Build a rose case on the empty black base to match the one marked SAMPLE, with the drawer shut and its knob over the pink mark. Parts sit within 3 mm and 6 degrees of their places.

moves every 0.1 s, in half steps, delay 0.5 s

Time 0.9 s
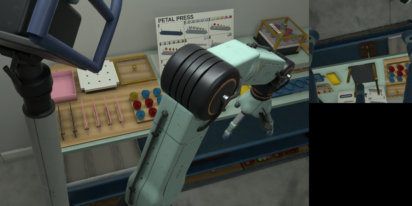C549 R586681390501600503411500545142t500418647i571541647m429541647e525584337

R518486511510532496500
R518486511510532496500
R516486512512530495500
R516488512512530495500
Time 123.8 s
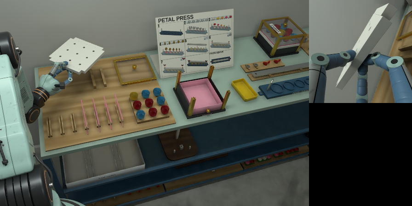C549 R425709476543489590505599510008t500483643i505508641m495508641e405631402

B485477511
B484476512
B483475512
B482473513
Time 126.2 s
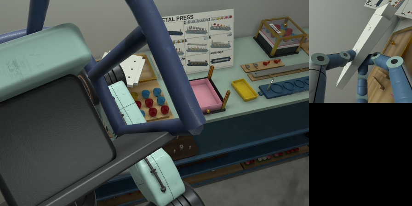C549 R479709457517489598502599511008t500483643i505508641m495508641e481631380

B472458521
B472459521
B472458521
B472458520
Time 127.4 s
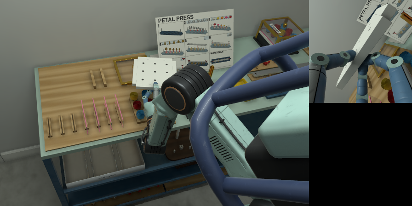C549 R518709453499489599500599511008t500483643i505508641m495508641e531631377

B475463518
B475463519
B476464518
B477465517
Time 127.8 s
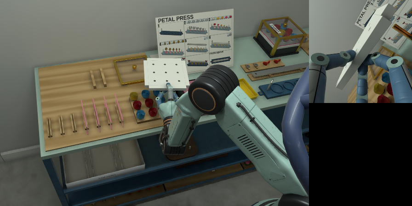C549 R531709453493489599499599511008t500483643i505508641m495508641e548631378

B477466517
B478467517
B479468516
B479469515
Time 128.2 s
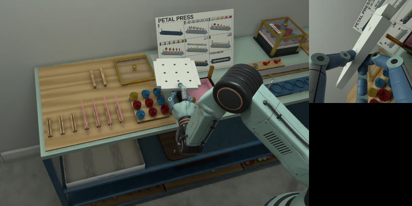C549 R543709454488489599499599511008t500483643i505508641m495508641e564631380

B479470515
B481472514
B482473513
B483475512
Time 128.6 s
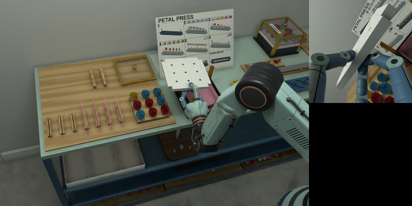C549 R554709455483489598498599511008t500483643i505508640m495508641e579631383

B483476512
B484477512
B485478511
B486479510
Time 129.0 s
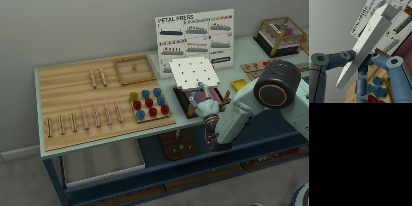C549 R563709457478489597498599511008t500483643i505508641m495508641e592631386

B487481509
B489483508
B490485508
B490486507
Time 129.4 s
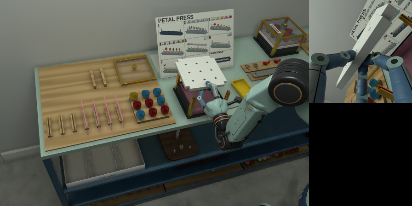C549 R570709458475489596497599511008t500483643i505508640m495508641e602631388

B491487506
B492489506
B494491505
B495492504
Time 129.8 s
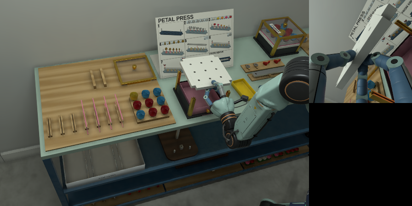C549 R576709460472489595497599510008t500483643i505508640m495508641e610631391

B496494503
B497496502
B498497501
hold
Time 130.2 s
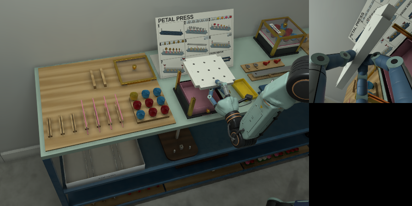C549 R580709461470489595497599510008t500483643i505508640m495508641e616631393

hold
hold
hold
R499502501500500500500
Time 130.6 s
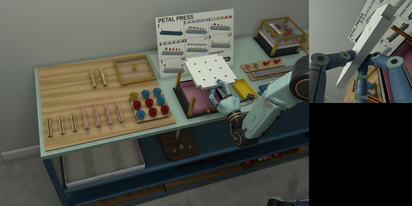C549 R582709461470489595497599510008t500483643i505508640m495508641e618631394

R496508504
R494512505499500499500
R493516507496498498500
R493520507496498498500
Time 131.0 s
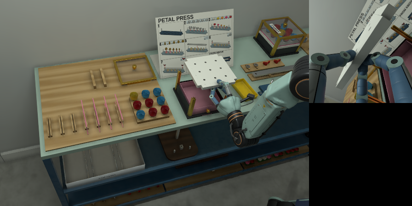C549 R582709461470489595497599510008t500483643i505508640m495508641e618631394

R493524507496500498500
R496526504496500498500
R499528501
R500524500
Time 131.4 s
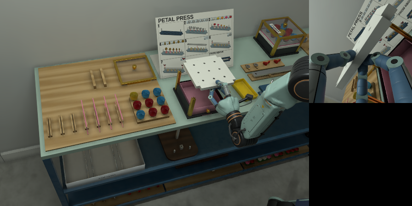C549 R581711462469491595498600509008t500483643i505508640m495508641e618633394

R500522500
R500516500
R500510500
R501506499
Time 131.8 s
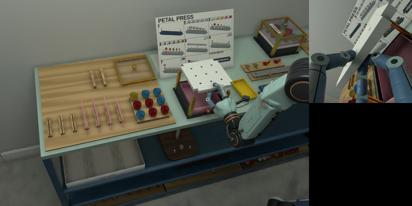C549 R579717464469494595499600506008t500483643i505508640m495508641e617635395

hold
hold
hold
hold
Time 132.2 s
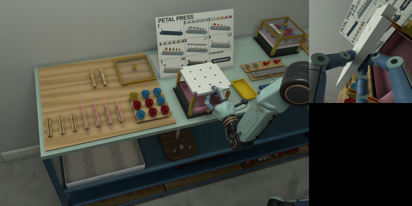C549 R579721464469494595499600505008t500483643i505508640m495508641e615640396

R497502500
R497504500501500501500
R497504500
R499502499
R500504500
R500504500
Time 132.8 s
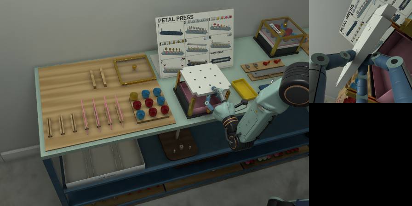C549 R579722463469494595499600505008t500483643i505508640m495508641e615640396

R500504500
R500504500
R500504500
R501504499
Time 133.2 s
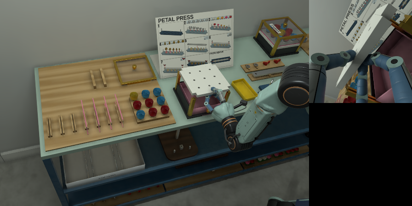C549 R579723463469494595498600506008t500483643i505508640m495508641e615642396

R501504499
hold
hold
R500500500
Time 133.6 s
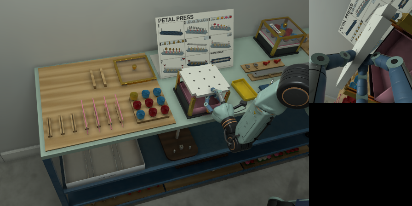C549 R579724463469494595498600506008t500483643i505508640m495508641e614642396

hold
hold
hold
R500500503
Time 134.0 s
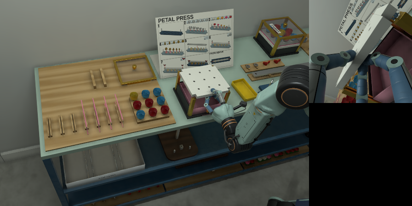C549 R579725463469494595498600506008t500483643i505508640m495508641e614643396

hold
R500500503
R500502503
R499504501
R500504500
R500504500
R500504500
R500504500
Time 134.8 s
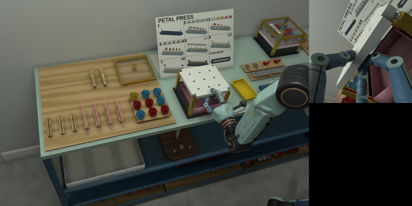C549 R579725464469494595498600506008t500483643i505508640m495508641e614643397

R500504500
R500506500
R500506500
R500504500
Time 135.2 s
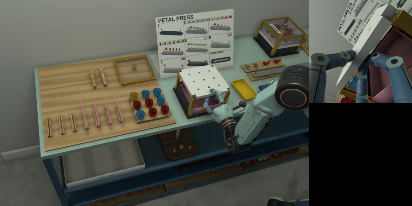C549 R579726464469494595498600506008t500483643i505508640m495508641e614644397

R500504500
R500504500
R500504500
hold
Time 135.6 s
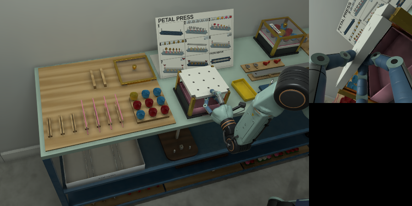C549 R579727464469494595498600506008t500483643i505508640m495508641e613646397

hold
hold
R500500500
R501504501499500501500
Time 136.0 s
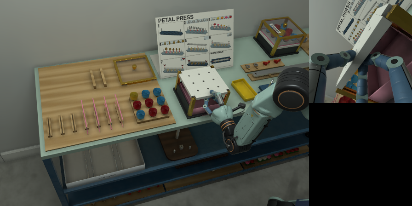C549 R579728464469494595498600506008t500483643i505508640m495508641e613647397

R501508501
R500510500
R500510500499500499500
R500510500
R500510500499500499500
